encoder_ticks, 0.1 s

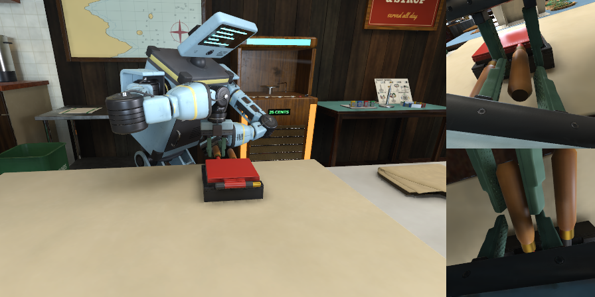R joints 115 51 -83 133 90 -95 -50, 375 -194 64, 0 -1 -100, 75 67 -1, 38. L joints 87 7 -106 121 -37 -71 -121, 358 -173 60, 67 -74 -1, -65 -59 -48, 38. Torso joints 371. Base. Camera 901 -883 373, -55 77 -32, 81 59 0
3358,2627,1106,3561,3078,967,1481,38,3033,2123,838,3427,1626,1237,676,38,371,0,0,2048

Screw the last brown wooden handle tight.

3358,2627,1105,3561,3078,966,1482,38,2953,2144,900,3428,1608,1293,848,38,371,0,0,2048
